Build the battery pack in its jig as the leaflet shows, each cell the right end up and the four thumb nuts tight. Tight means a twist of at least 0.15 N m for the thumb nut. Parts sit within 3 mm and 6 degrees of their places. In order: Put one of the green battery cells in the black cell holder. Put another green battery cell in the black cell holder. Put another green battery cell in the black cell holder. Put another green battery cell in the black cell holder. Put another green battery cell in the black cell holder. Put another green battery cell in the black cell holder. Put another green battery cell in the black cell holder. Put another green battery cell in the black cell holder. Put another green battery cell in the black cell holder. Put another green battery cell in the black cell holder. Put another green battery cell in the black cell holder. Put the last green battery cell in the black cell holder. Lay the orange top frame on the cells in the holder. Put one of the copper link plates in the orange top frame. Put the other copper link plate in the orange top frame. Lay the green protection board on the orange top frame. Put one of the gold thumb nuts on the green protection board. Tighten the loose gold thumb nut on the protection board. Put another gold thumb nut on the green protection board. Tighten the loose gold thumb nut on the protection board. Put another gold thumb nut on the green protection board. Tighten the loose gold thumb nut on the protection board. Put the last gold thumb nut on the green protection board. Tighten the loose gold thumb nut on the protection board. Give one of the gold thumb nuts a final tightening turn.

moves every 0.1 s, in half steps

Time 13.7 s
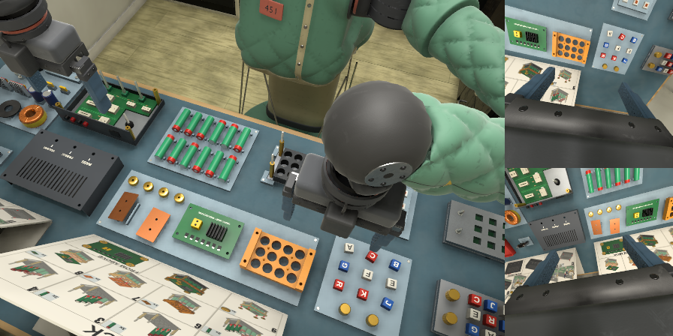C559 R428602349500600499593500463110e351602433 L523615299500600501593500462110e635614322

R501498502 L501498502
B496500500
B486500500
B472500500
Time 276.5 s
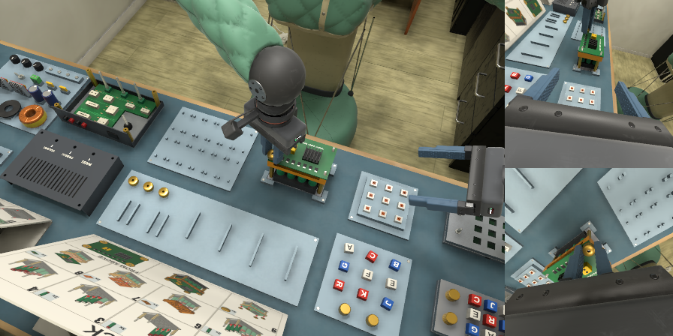C559 R507651354501600500438500579020e431550446 L569640334415540534537500593096e704629406

R501496502500614500500e558460495
R501496502502614499500
R501496502502616499500
R501496502501614502500
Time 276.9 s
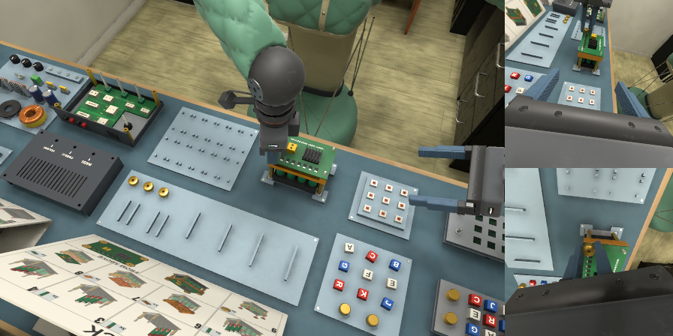C559 R507651353502600500517500599020e441540448 L569640334415540534537500593096e703629406

R499494503501592502500
R501494502500544500500
hold
hold
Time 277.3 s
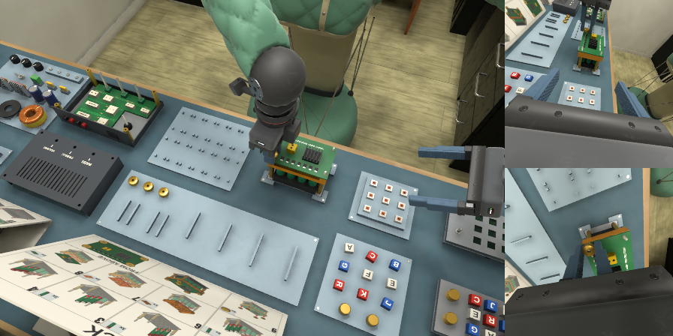C559 R507651353501600500546499589020e448535449 L569640334415540534537500593096e703629406

hold
R501494502500500500515
R501494502500500500507
hold
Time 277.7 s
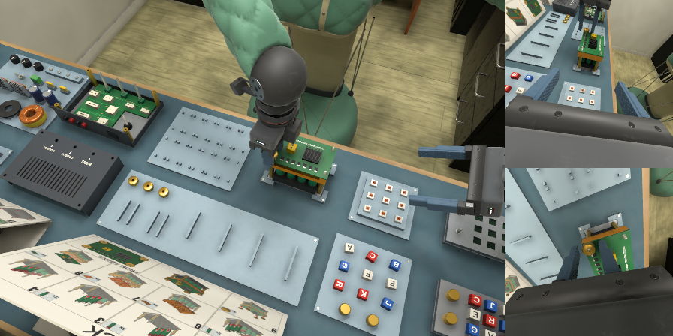C559 R507651353501600500546499589027e449535449 L569640334415540534537500593096e703629406

hold
R497498503
hold
R499498503499474498500
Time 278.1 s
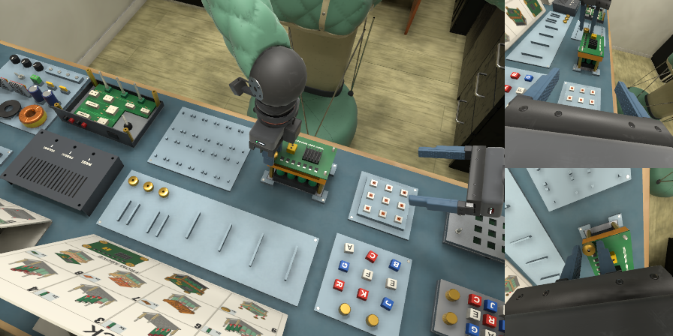C559 R507651353501600500545499589027e448535449 L569640334415540534537500593096e703629406

R501496502499430498500
R497498503498398501500
R497498503498388501500
R500496504500386500500e457560477
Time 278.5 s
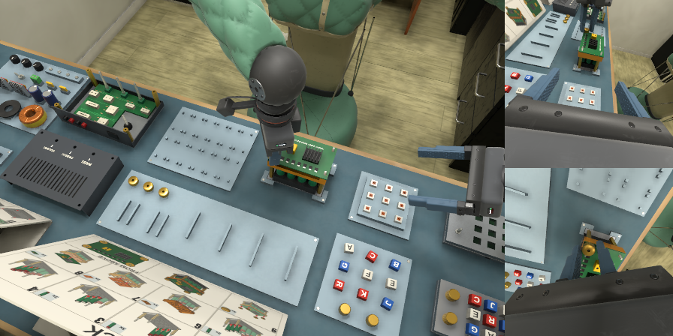C559 R507651354501600500474500597027e438543448 L569640334415540534537500593096e703629406

R499496503500386500500
R501496502498386501500
R499498503498384501500
R500498504500386500500e470560477
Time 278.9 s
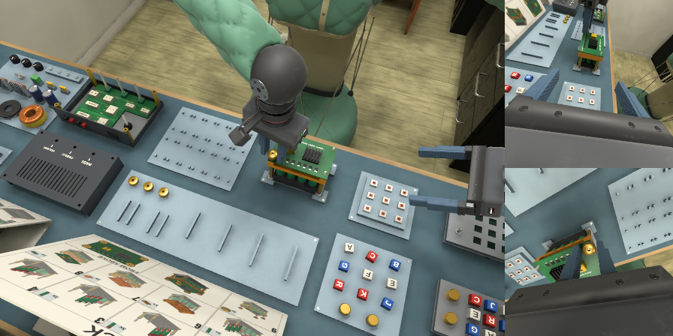C559 R507651354500600500411500546027e429553446 L569640334415540534537500593096e704629406

R499498503500388500500
R501498502500386500500
R499500503500386500500e482556481
R499498503500386500500
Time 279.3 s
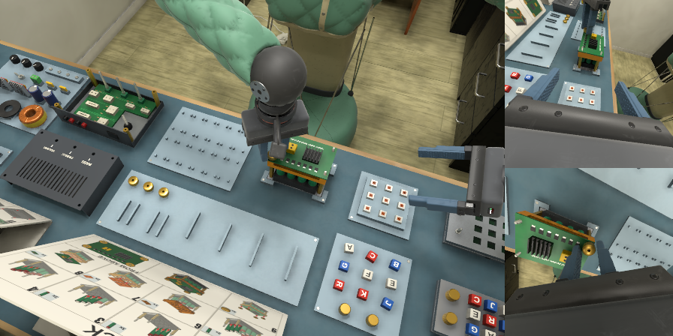C559 R507651354499600500406500466027e422563443 L569640334415540534537500593096e704629406

R500496504500384500500
R500496504499386498500e487550481
R499498503499386498500
R501498502498384501500
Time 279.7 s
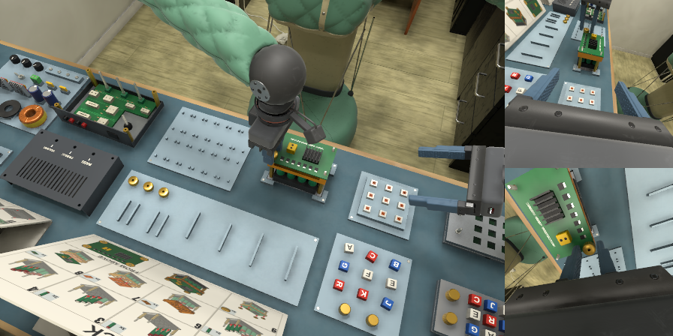C559 R506651354500600500462500407027e418571442 L569640334415540534537500593096e704629406

R501500502498384501500e496548482
R501496502500388500500
R499496503500384500500
R497496503500384500500e497540486
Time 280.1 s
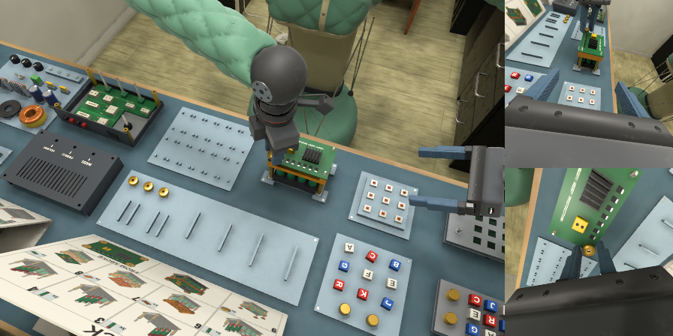C559 R506651353500600499542499409027e415579441 L569640334415540534537500593096e704629406

R497498503500386500500
R501496502498384501500
R501498502500386500500e501536485
R499496503500384500500
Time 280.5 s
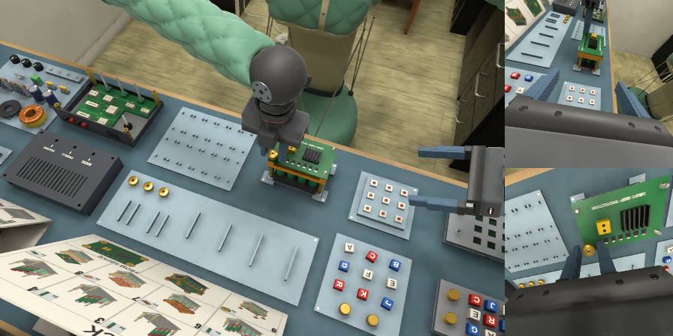C559 R507651353501600499595499470027e413585440 L569640334415540534537500593096e704629406

R497496503500384500500
R499498503500384500500e504536488
R499498503498386501500
R500498504498408501500
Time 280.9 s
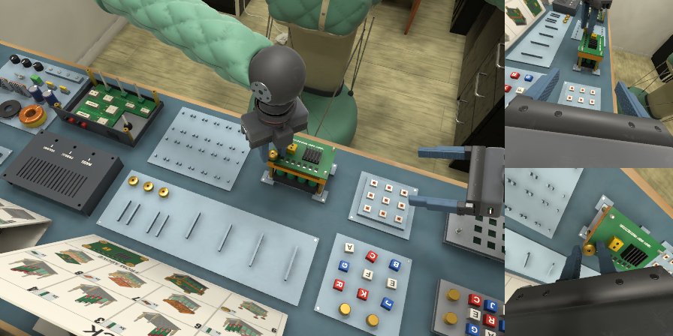C559 R507651353501600499587499549027e412591439 L569640334415540534537500593096e704629406

R500496504500452500500
R499496503
hold
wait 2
R499498503500500500488
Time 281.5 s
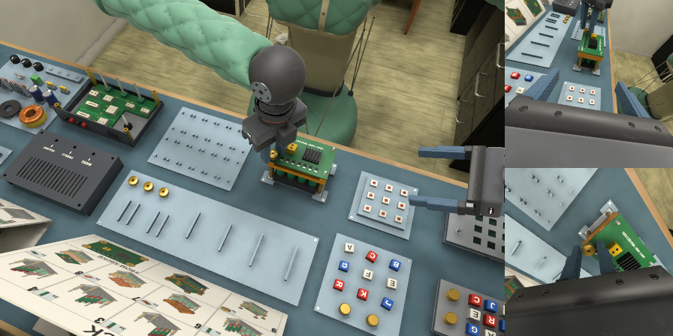C559 R507651353501600500581499559027e412592439 L569640334415540534537500593096e704629406

hold
hold
hold
R501496502500508500500
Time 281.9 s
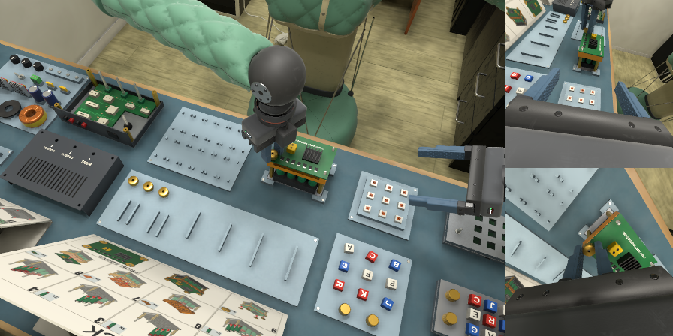C559 R507651353501600500581499559021e412592439 L569640334415540534537500593096e704629406

R501496502500546500500e511492494
R499496503500588500500
R499496503500612500500
R499496503500614500500e514482497
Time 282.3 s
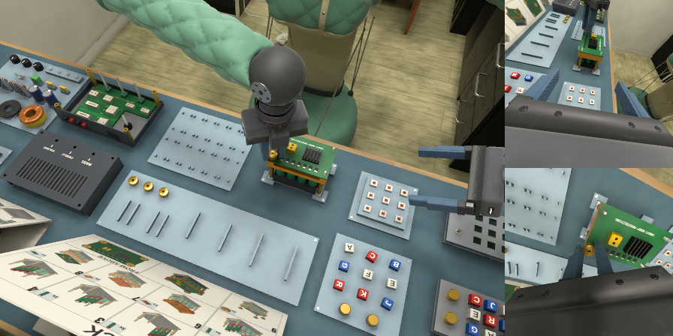C559 R507651353501600500599499511021e413589439 L569640334415540534537500593096e704629406

R499496503500616500500
R499496503500614500500
R499496503500614500500e515480494
R499496503500614500500
